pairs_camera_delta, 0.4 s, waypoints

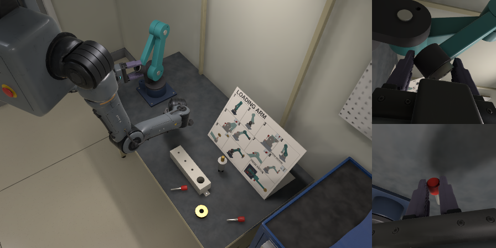R -82 -13 1543, -21 31 93, -33 87 -37, 20. L -232 -279 1546, 92 -30 23, 0 -61 -79, 64. Base. Camera 1264, 0 -62 -79

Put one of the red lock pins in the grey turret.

R: position x=-6 y=-7 z=-19 rotation rx=+4.0 ry=+0.6 rz=-12.6 grip=-20 | L: position x=+41 y=+21 z=-15 rotation rx=-0.5 ry=+2.4 rz=+3.2 grip=-10 | base forward=+0 left=+0 turn_left=+0.0
